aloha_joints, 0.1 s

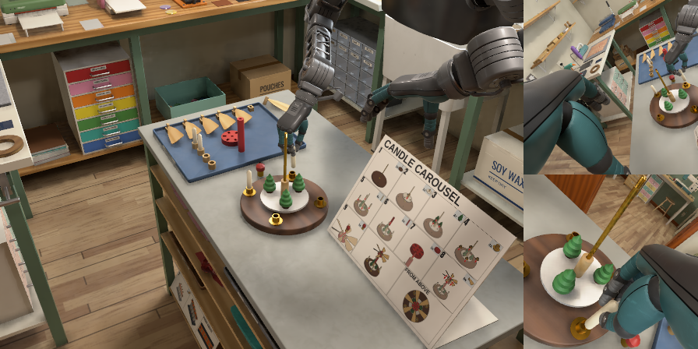R joints -5 43 -49 123 -5 -58 51, 339 -122 127, 1 2 -100, 96 26 2, 6, tips 14 36 123, 24 57 125, 6 57 125, -10 43 56. L joints 43 103 -48 120 137 -53 -62, 400 344 460, 7 -16 -98, -40 90 -18, 96, tips 15 12 123, 21 -106 124, 4 -106 125, -13 -107 122. Torso joints 687. Base. Camera 1013 968 956, -38 -72 -58, -88 47 -1
[0.750, 1.794, -0.833, 2.099, 2.391, -0.920, -1.090, 1.00, 0.015, 0.012, 0.123, 0.021, -0.106, 0.124, 0.004, -0.106, 0.125, -0.013, -0.107, 0.122, -0.080, 0.753, -0.858, 2.146, -0.094, -1.008, 0.894, 0.06, 0.014, 0.036, 0.123, 0.024, 0.057, 0.125, 0.006, 0.057, 0.125, -0.010, 0.043, 0.056, 0.687, 0.000, 0.000, 0.000]

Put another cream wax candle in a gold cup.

[0.751, 1.794, -0.833, 2.099, 2.391, -0.920, -1.090, 1.00, 0.015, 0.012, 0.123, 0.021, -0.106, 0.124, 0.004, -0.106, 0.125, -0.013, -0.107, 0.122, -0.102, 0.747, -0.859, 2.126, -0.153, -0.967, 0.917, 0.00, 0.015, 0.044, 0.121, 0.023, 0.052, 0.123, 0.006, 0.054, 0.123, -0.010, 0.043, 0.056, 0.687, 0.000, 0.000, 0.000]
